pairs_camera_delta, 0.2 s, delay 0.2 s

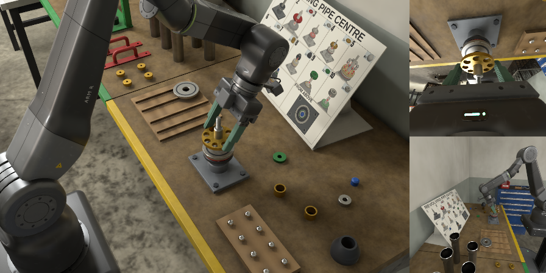R 31 -4 1006, -42 80 43, 48 60 -64, 74. Base. Camera 809, -2 -72 -69

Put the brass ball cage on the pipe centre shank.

position x=+0 y=+7 z=+7 grip=-17 | base forward=+0 left=+0 turn_left=+0.0
